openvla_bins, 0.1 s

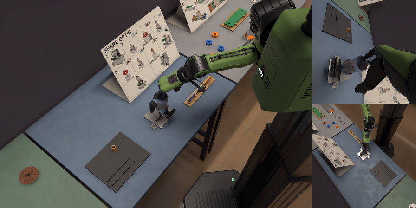R 44 -48 1285, -10 29 95, -96 21 -16, 54, tips 12 1 124, 24 101 125, 5 40 63, -10 38 59. Base. Camera 1157, 0 -61 -79

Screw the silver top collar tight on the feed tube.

127 129 127 134 119 121 146 128 128 128 128 129 128 128 128 128 128 128 128 128 128 128
